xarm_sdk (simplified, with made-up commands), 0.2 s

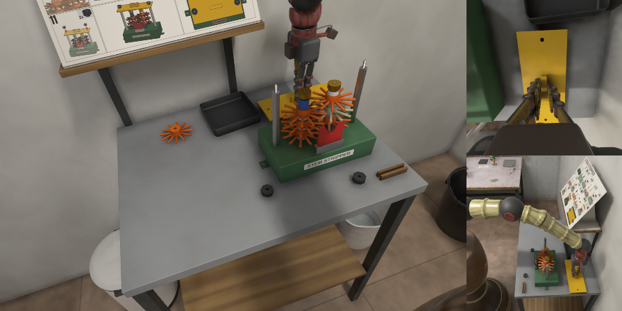R 812 -58 45, 0 0 -100, 100 7 0, 13. Base. Camera 125 263 545, 70 -9 -71, -24 -97 -11
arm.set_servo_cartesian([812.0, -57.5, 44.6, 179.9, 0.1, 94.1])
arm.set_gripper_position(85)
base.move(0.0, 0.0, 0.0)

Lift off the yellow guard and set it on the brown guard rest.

arm.set_servo_cartesian([812.3, -57.5, 44.2, 179.9, 0.2, 94.1])
arm.set_gripper_position(228)
base.move(0.1, 0.0, 0.0)
